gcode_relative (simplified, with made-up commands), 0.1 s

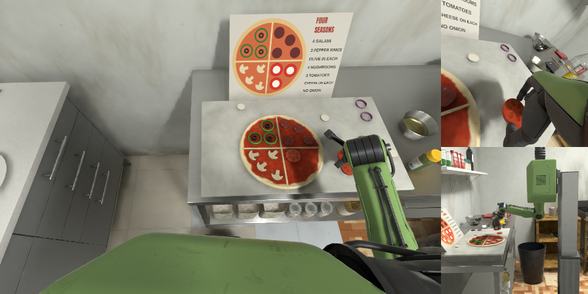R 433 -374 998, 1 -1 -100, 64 -77 1, 30, tips 15 17 110, 15 78 111, 6 45 64, -10 42 58. Camera 114 4 1623, 47 3 -88, 7 -100 0

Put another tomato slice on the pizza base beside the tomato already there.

G91 G1 X0.6 Y11.1 Z0.2 A-0.4 B-0.2 C3.3 S26.8
